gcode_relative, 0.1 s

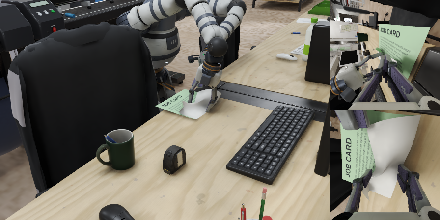R 417 -316 27, -26 -6 -96, 94 21 -26, 66. L 353 -225 60, 17 -87 -46, -9 45 -89, 0. Camera 982 -1301 594, -53 71 -46, 81 58 -4

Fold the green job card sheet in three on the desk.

T1 G91 G1 X0.0 Y0.0 Z0.0 A0.0 B0.0 C0.0 S65.5
T2 G91 G1 X5.1 Y9.5 Z6.8 A0.0 B-0.1 C-1.2 S0.0
